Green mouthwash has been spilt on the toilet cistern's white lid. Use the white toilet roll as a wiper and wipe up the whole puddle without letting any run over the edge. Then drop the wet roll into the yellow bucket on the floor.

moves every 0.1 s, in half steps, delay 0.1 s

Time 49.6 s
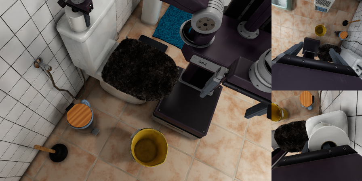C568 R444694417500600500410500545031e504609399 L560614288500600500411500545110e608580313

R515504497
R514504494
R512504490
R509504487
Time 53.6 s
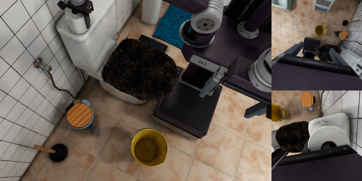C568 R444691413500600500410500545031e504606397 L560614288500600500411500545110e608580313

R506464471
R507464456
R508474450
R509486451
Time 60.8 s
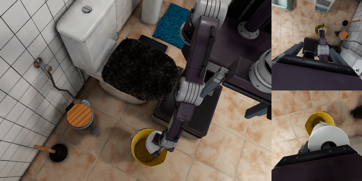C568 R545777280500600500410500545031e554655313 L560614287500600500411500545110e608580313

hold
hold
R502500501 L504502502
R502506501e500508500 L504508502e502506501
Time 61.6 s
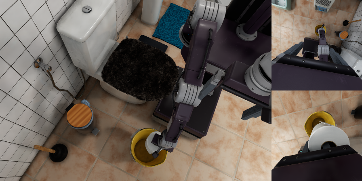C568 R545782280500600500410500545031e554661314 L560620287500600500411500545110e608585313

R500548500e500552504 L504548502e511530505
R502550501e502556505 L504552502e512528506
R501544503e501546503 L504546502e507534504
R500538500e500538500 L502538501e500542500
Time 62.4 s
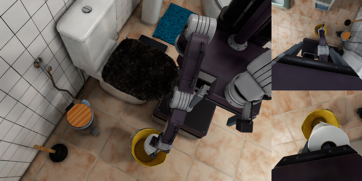C568 R545802280500600500410500545031e554681314 L560639288500600500411500545110e610600314

R500538500e500538500 L502540501e498544499
R500540500e500542500 L502542501e500542500
R500538500e500540500 L502540501e498544499
R502536501e499538497 L504536502e496544498
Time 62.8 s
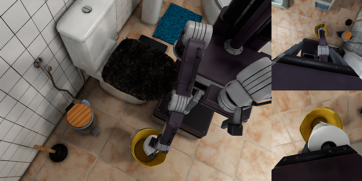C568 R545811280500600500410500545031e554690314 L560648287500600500411500545110e610609314

R500538500e500540500 L503540504e500542500
R500542500e500544500 L501544503e502540501
R499540502e500542500 L502540501e498544499
R502538501e500540500 L502540501e498544499
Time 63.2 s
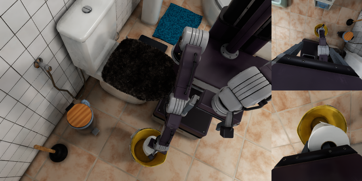C568 R545820280500600500410500545031e554699314 L560657288500600500411500545110e610618314

R500540500e500542500 L502542501e500542500
R500540500e500542500 L502540501e500542500
R500538500e500540500 L504538502e498542499
R502536501e499538497 L504538502e496544498
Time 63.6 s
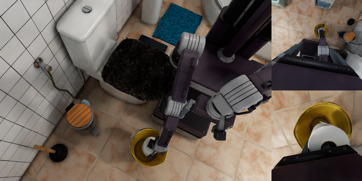C568 R545829280500600500410500545031e554708314 L560666287500600500411500545110e610627314

R502538501e499538497 L501538503e496546498
R500540500e500542500 L501540503e498544499
R500542500e499544502 L502544501e500542500
R500542500e500542500 L502542501e500542500
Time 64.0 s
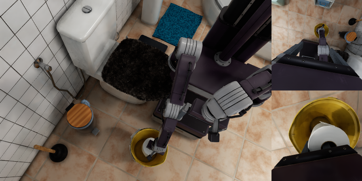C568 R545838280500600500410500545031e554717314 L560675288500600500411500545110e610637314

R500536500e499536497 L502538501e496546498
R500528500e498526495 L502530501e488556494
R500520500e498518495 L502522501e486550493
R499512502e499512497 L502514501e491528495
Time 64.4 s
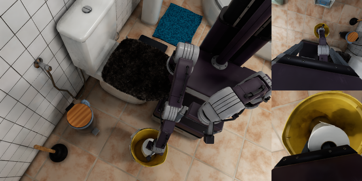C568 R545845280500600500410500545031e554723313 L560682287500600500411500545110e608647313

hold
hold
R502500501500500500525
hold
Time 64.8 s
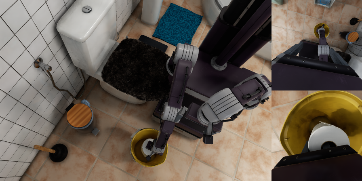C568 R545846280500600500410500545031e553724313 L561683287500600500411500545110e608648313

hold
hold
hold
hold
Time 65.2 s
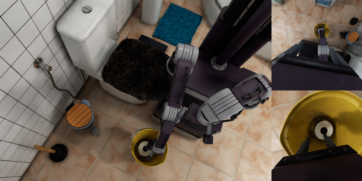C568 R545846280500600500410500545056e554724313 L561683287500600500411500545110e608648313

hold
R497488501500500500540
R494474504500500500540
R490462506500500500540
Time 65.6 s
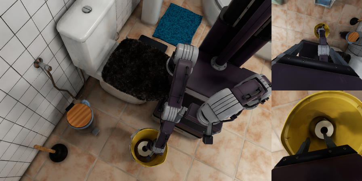C568 R545843280500600500410500545068e553721312 L560683287500600500411500545110e608648313

R486452509500500500540
R480442512500500500513
R473434518
R467434521
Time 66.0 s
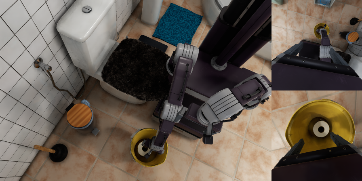C568 R540831283500600499410501544110e549706310 L560683287500600500411500545110e608648313

R459436526
R453442530
R450446533
R446454535
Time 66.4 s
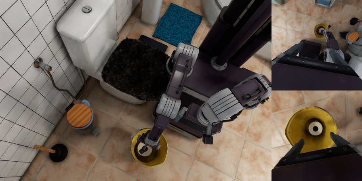C568 R531819289500600499410501545110e541692313 L560683287500600500411500545110e608648313

R445462537
R442468538
R441470540
R448476536
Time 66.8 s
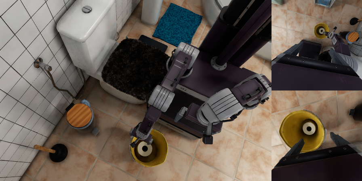C568 R518811297501600499410501544110e532685319 L560683287500600500411500545110e608648313

R455486531
R465492525
R475494519
R487496512
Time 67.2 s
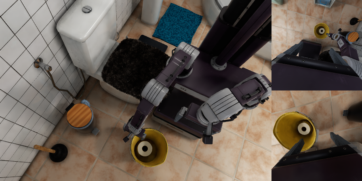C568 R510809302501600499410501545110e526683323 L560683287500600500411500545110e608648313

hold
hold
hold
hold
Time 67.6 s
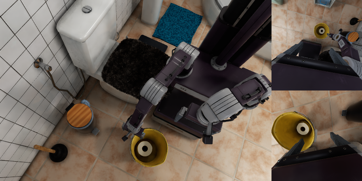C568 R510809302500600500410500544110e526683324 L560683287500600500411500545110e608648313

hold
hold
hold
hold
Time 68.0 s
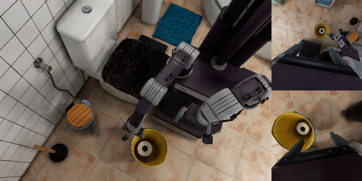C568 R510809302500600500410500544110e526683324 L560683287500600500411500545110e608648313

hold
hold
hold
hold
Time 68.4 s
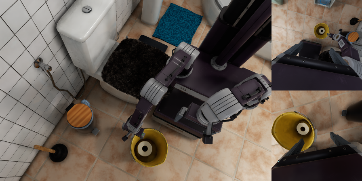C568 R510809302500600500410500544110e526683324 L560683287500600500411500545110e608648313

hold
hold
hold
hold
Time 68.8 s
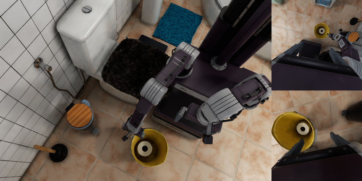C568 R510809302500600500410500544110e526683324 L560683287500600500411500545110e608648313

done
